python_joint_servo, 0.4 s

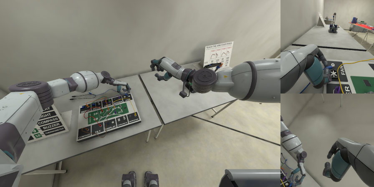R joints 117 67 -125 136 -32 -26 117, 574 -82 394, 51 49 -71, 50 50 71, 6, tips 24 39 133, 26 77 135, 9 54 93. L joints 78 37 -96 64 139 -54 -46, 689 131 42, -48 -33 -81, -56 83 0, 0, tips 24 -40 132, 27 -67 135, 9 -54 87. Torso joints 548. Base. Head 0 51. Camera 132 0 742, 63 0 -78, 0 -100 0
right.servo_j([2.050, 1.162, -2.188, 2.367, -0.560, -0.456, 2.039])
right.gripper.move(0.006)
right.move_thumb(0.024, 0.039, 0.133)
right.move_index(0.026, 0.077, 0.135)
right.move_middle(0.009, 0.054, 0.093)
left.servo_j([1.353, 0.650, -1.677, 1.112, 2.431, -0.938, -0.806])
left.gripper.move(0.000)
left.move_thumb(0.024, -0.040, 0.132)
left.move_index(0.027, -0.067, 0.135)
left.move_middle(0.009, -0.054, 0.087)
torso.move(0.548)
base.move(0.000, 0.000, 0.000)
head.move(0.000, 0.888)

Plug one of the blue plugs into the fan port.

right.move_middle(0.009, 0.054, 0.092)
left.servo_j([1.387, 0.680, -1.676, 1.172, 2.416, -0.936, -0.759])
left.move_thumb(0.025, -0.045, 0.132)
left.move_index(0.028, -0.062, 0.133)
left.move_middle(0.009, -0.054, 0.085)
head.move(-0.001, 0.885)
